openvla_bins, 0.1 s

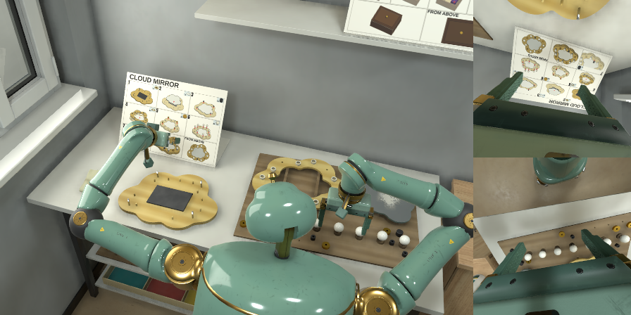R 299 193 1267, -2 76 65, -97 -17 17, 110. L -260 -68 1549, 18 -2 98, -97 -18 17, 110. Base. Camera 1163, 2 -76 -65

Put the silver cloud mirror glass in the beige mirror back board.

138 128 131 132 129 128 255 128 130 126 120 127 129 255 128 128 128
